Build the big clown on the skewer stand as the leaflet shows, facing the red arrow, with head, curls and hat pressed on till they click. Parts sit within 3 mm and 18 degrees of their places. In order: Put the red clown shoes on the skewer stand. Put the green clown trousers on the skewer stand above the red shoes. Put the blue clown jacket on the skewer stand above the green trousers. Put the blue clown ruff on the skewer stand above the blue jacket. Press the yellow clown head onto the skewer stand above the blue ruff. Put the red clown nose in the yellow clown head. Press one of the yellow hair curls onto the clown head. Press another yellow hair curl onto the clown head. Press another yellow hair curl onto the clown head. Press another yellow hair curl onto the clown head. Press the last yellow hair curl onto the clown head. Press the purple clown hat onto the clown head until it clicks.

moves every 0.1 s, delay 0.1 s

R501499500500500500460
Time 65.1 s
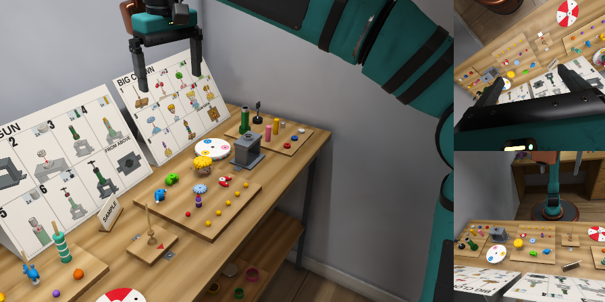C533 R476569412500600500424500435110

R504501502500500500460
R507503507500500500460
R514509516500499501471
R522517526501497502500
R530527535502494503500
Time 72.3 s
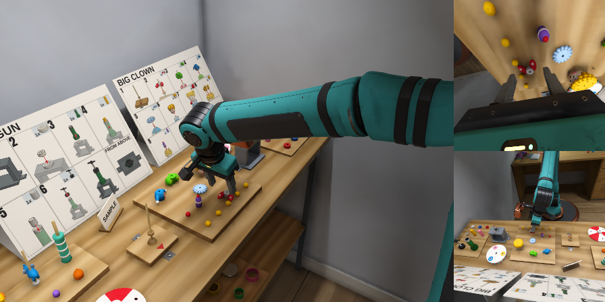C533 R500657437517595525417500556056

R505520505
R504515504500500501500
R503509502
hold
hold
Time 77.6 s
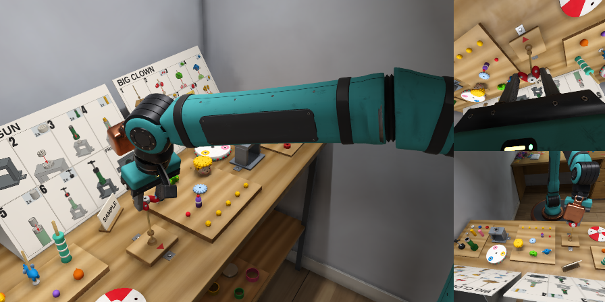C533 R460633396479595522427500431043

R501528501
R501532501
R501534500
R501535500
R502534500
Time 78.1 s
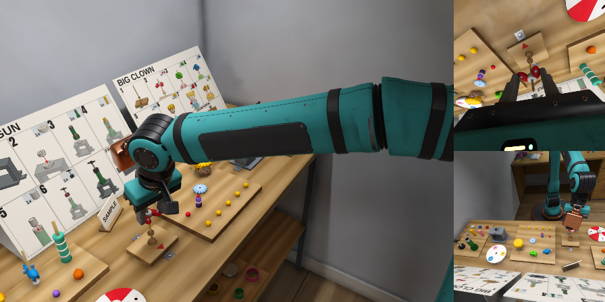C533 R460644396479595522428500431043

R501528500
R502520500
R501511500
R502505500
hold
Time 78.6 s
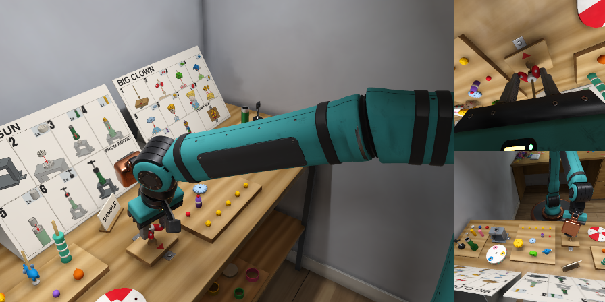C533 R460654396479595522428500431043

hold
hold
R501499500500500500515
R501499500500500500511
hold
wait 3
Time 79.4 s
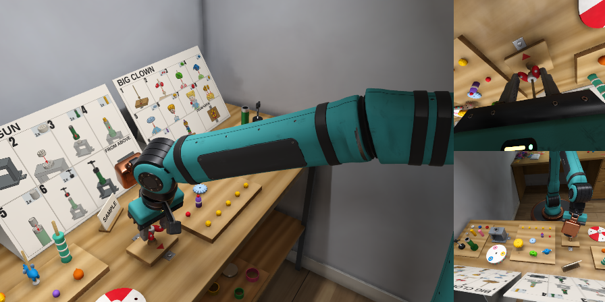C533 R460655396479595522428500431054

R502495499
R504489498
R506476496
R510460494
R514446496
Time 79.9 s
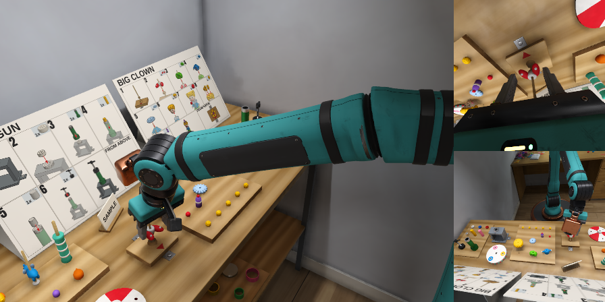C533 R462649395479595522428500431054

R517435502500499501500
R518435515
R518440532500498501500
R516455548
R513472562501498500500
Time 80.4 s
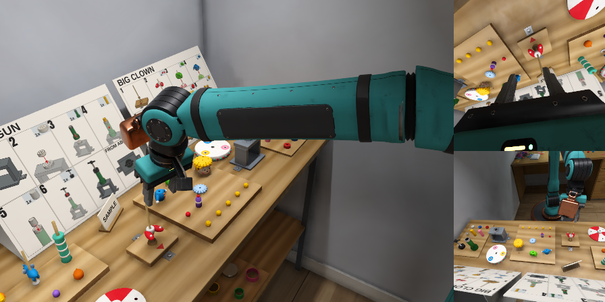C533 R467628400478595522429500430054

R509489569
R506504572502498500500
R503517571
R500527569502498501500
R497536565
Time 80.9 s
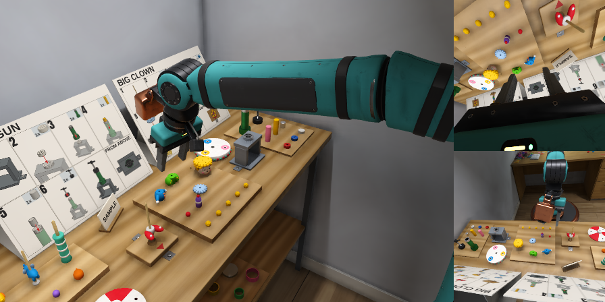C533 R469628429477595522431500428054

R495544561
R493549554501499501500
R491553546
R490550534501499501500
R491541522
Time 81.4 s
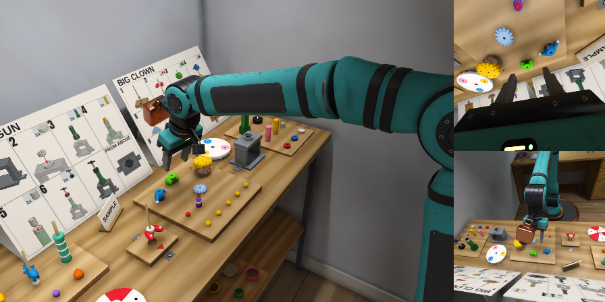C533 R467645449476595522432500427054

R495527513
R498515506
hold
hold
hold
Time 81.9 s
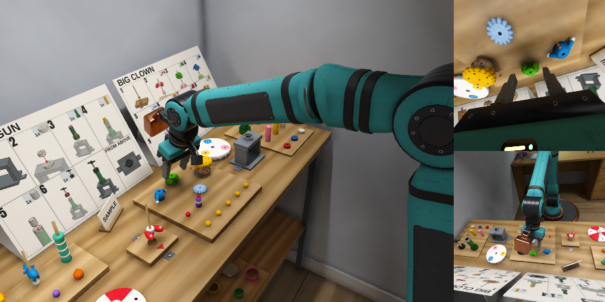C533 R465654453475594523432500427054

hold
hold
R498504501
R496510502
R495517503
R495520504
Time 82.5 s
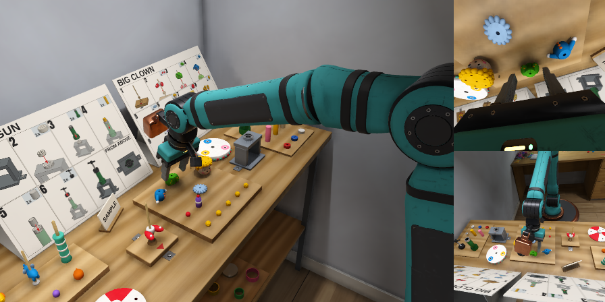C533 R464656454476594523432500427054

R496518504
R497514503
hold
R499504501
hold
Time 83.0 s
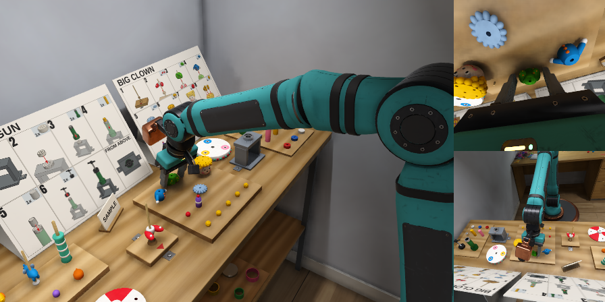C533 R462662455476594523432500427054

hold
hold
hold
R501498499500500500482
hold
hold
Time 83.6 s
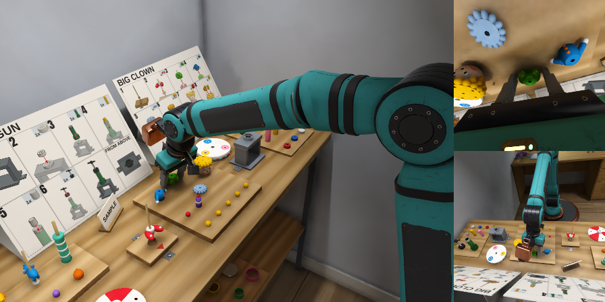C533 R462663455476594523432500427043

R501499500
R501495500
R501488500500500500493
R500476495500499500504
R500462486
R499452474500497500500
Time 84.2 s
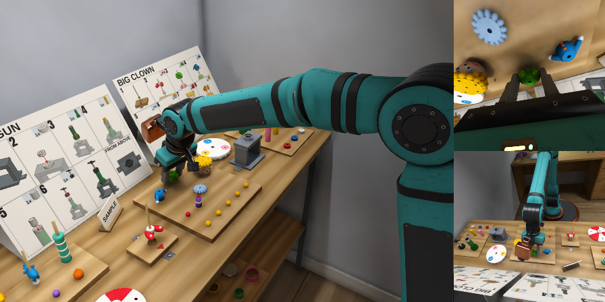C533 R462659455476594523432500426042

R498447461500496500500
R497449450500494500500
R496454442500494500500
R496459437500494500500
R496463434500494500500
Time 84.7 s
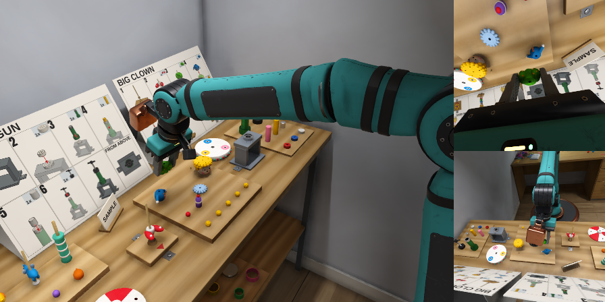C533 R461640438474594522437501422042

R496467431499493500500
R496471430499493500500
R496477430499494500500
R497484431500495500500
R497493441500496500500
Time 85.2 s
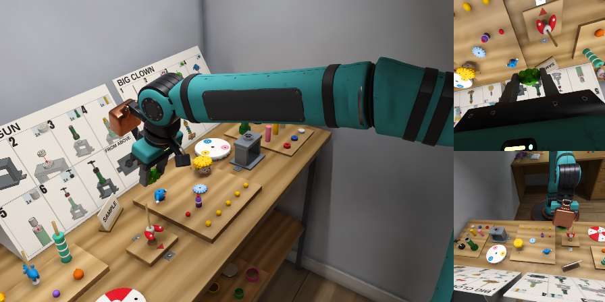C533 R459629412473594520444501417042

R498502457
R499506474
R500506487
hold
hold
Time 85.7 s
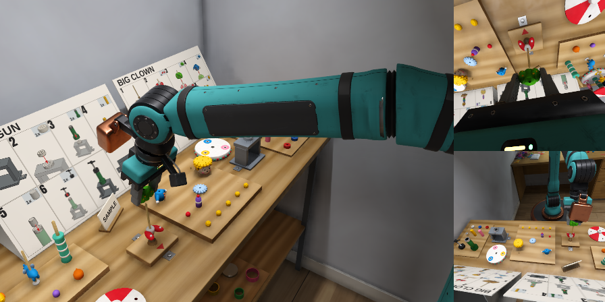C533 R458630398473594519446501416042

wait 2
R501501500
R501503500500501500500
R501506500
R502508499
R502511499
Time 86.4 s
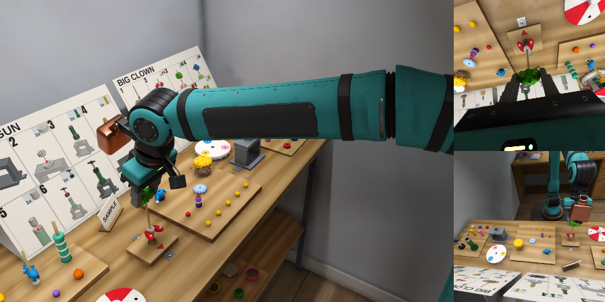C533 R458631397473594519446501416042

R502515499
R501523500
R501532500
R501539500
R501541500
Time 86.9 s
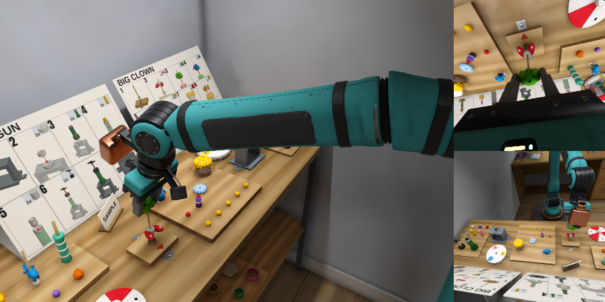C533 R458638397473594519445501416042

R502533500
R502523500
R502512500
hold
R501501500
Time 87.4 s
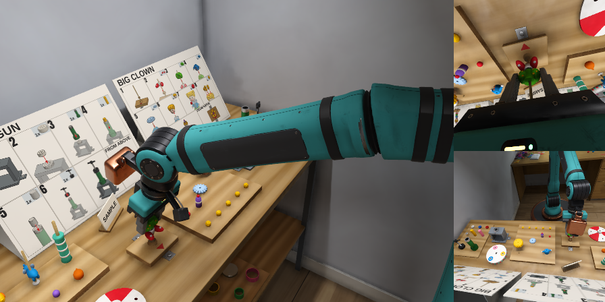C533 R458651397473594519445501416042

hold
hold
R501499500500500500514
R501499500500500500511
hold
hold
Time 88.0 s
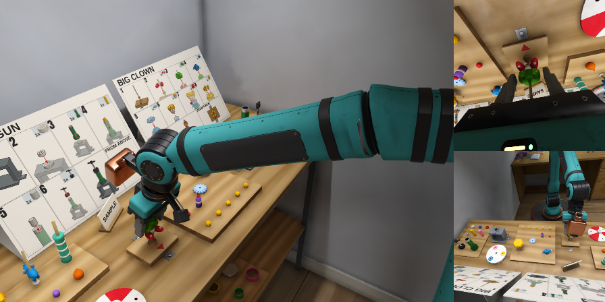C533 R458651397473594519445501416053

R502496499
R504490498
R507479496
R511466495
R515454498500498500500
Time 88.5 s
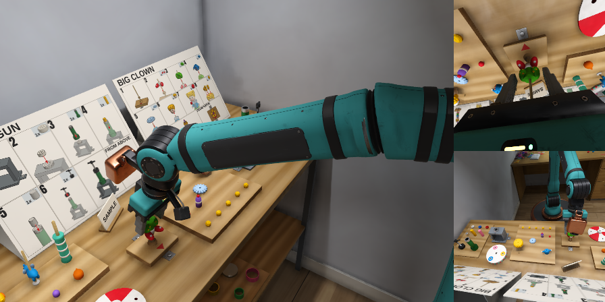C533 R459648397473594519445501416053

R518444504500495500500
R520445516500493500516
R519451531500492500500
R516467546499491500500
R511485557499490500500
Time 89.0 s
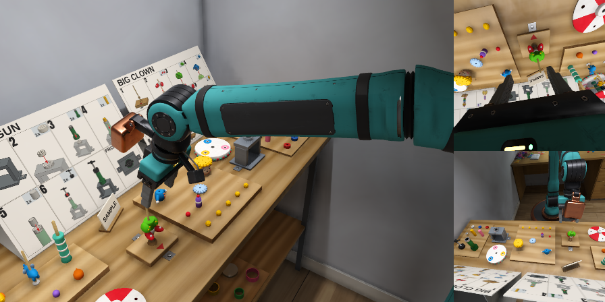C533 R465629402471594517452501413069

R505503562500490500500
R500519562500490500500
R496532557500490500500
R492543551500490500500
R488549542501491500500
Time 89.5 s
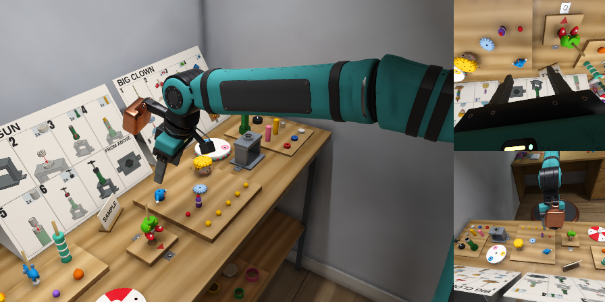C533 R465635427469595511465500406069

R486552532501493500500
R487548522500495500500
R489538513
R493525507500498501500
hold
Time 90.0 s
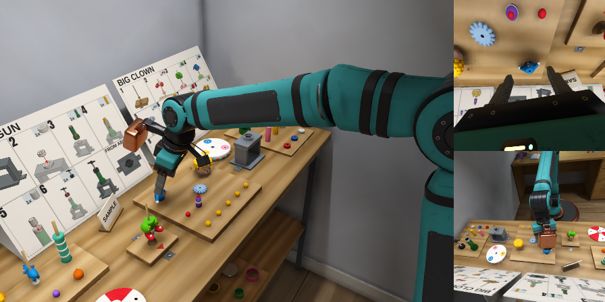C533 R460652436469595509472500404069

hold
hold
R501500500
hold
hold
R499505500
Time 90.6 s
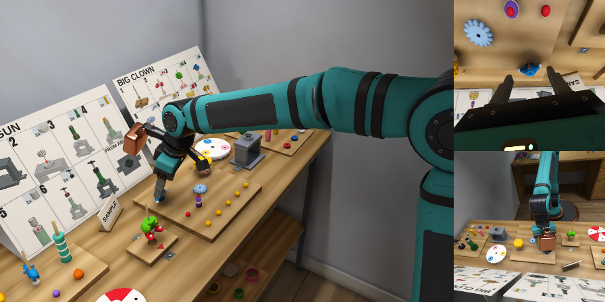C533 R460654436468594509473500404069

R496511500501501500500
R494518501
R493521501
R494519501
R496515501
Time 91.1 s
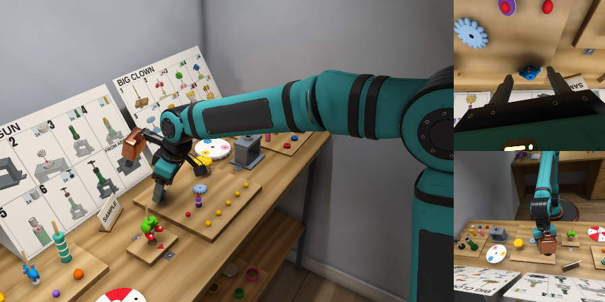C533 R458660437468594510472501404069

R498508500500500500500
R499504500
hold
hold
hold
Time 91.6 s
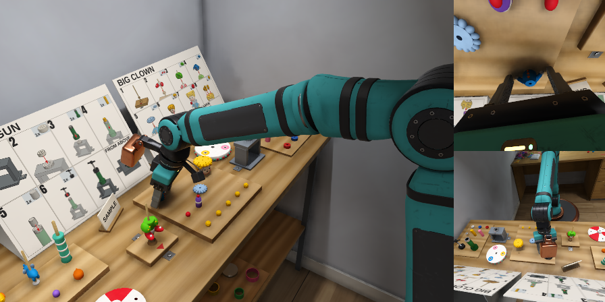C533 R457663437469594510472501404069

hold
R501498500500500500482
hold
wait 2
R501495499
R501489499500500500493
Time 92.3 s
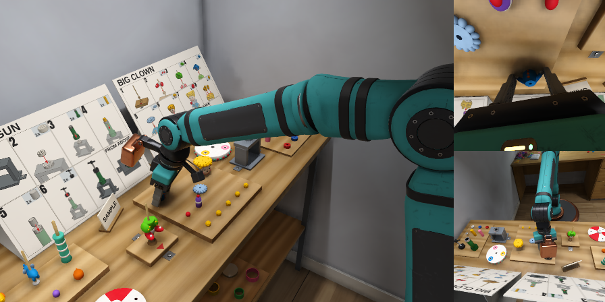C533 R457663437469594510472501404057

R501476497500501500504
R501461494500503500500
R502448485500506500500
R502442475500508500500
R503442464500511500500
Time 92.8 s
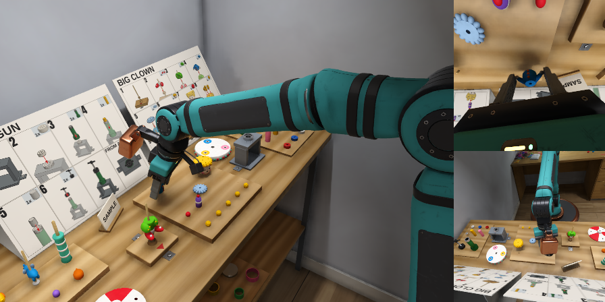C533 R457653435469595510469500405057

R503447454500512500500
R503453446500512500500
R504460440500512500500
R504470437500512500500
R504478437500511501500
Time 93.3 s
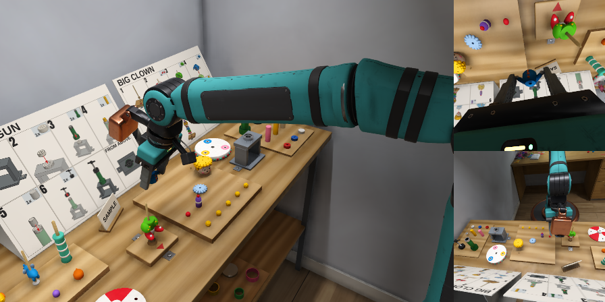C533 R458634418471595515455501411057

R504488444500508501500
R503497458
R502503473499502500500
hold
hold
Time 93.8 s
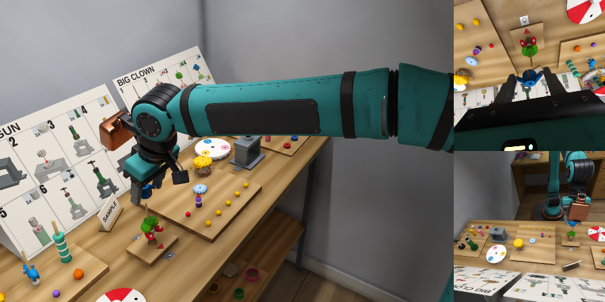C533 R459629398472594519446501416057

hold
hold
hold
R502501500
R502503500500501500500
R502506500
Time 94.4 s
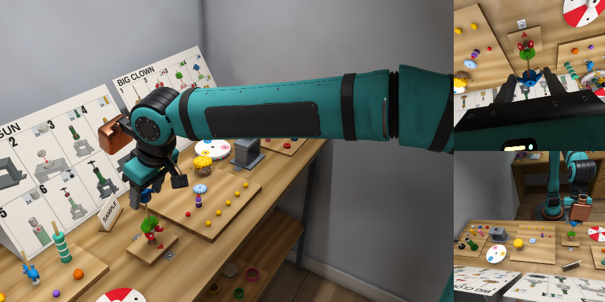C533 R459630397473595518446500416057

R501509499
R501512499
R501514499
R501516500
R501519500
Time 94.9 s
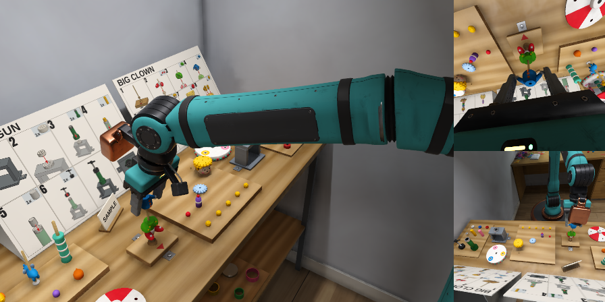C533 R459635397473595518445500416057

R501521500
R502522500
R501519500
R502515500
R501509500
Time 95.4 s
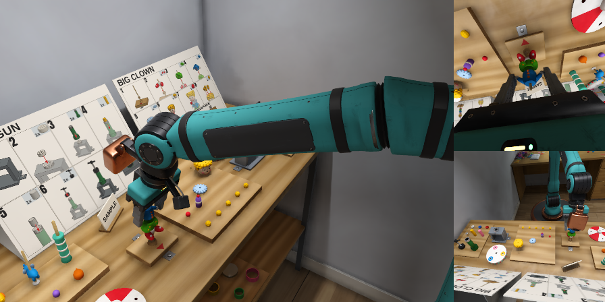C533 R459644397473595518445500416057

R501504500
hold
hold
hold
R502499500500500500514
R502499500500500500510
